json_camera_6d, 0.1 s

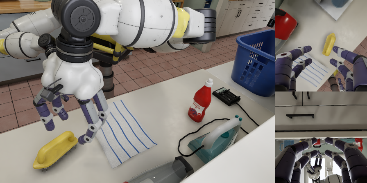R -312 3 893, 49 78 -39, 82 -27 50, 30, tips 29 -28 234, 29 28 235, -29 27 235, -29 -28 234. L -201 106 586, -20 82 54, -93 -33 14, 83, tips 29 58 234, 29 -51 234, -29 -51 234, -29 50 234. Camera 630, 11 -78 -61
{"right": {"position": [-0.312, 0.003, 0.893], "rotation": [-0.283, 0.563, 0.777, 0.823, -0.274, 0.498], "gripper": 0.030, "thumb": [0.029, -0.028, 0.234], "index": [0.029, 0.028, 0.235], "middle": [-0.029, 0.027, 0.235], "ring": [-0.029, -0.028, 0.234]}, "left": {"position": [-0.201, 0.106, 0.586], "rotation": [-0.293, 0.476, -0.829, -0.934, -0.328, 0.142], "gripper": 0.083, "thumb": [0.029, 0.058, 0.234], "index": [0.029, -0.051, 0.234], "middle": [-0.029, -0.051, 0.234], "ring": [-0.029, 0.050, 0.234]}}

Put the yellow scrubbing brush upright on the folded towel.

{"right": {"position": [-0.313, 0.003, 0.893], "rotation": [-0.282, 0.563, 0.777, 0.823, -0.274, 0.498], "gripper": 0.031, "thumb": [0.029, -0.028, 0.234], "index": [0.029, 0.029, 0.234], "middle": [-0.029, 0.028, 0.235], "ring": [-0.029, -0.028, 0.234]}, "left": {"position": [-0.236, 0.107, 0.585], "rotation": [-0.413, 0.395, -0.821, -0.878, -0.411, 0.244], "gripper": 0.073, "thumb": [0.029, 0.052, 0.234], "index": [0.029, -0.050, 0.234], "middle": [-0.029, -0.050, 0.234], "ring": [-0.029, 0.049, 0.234]}}
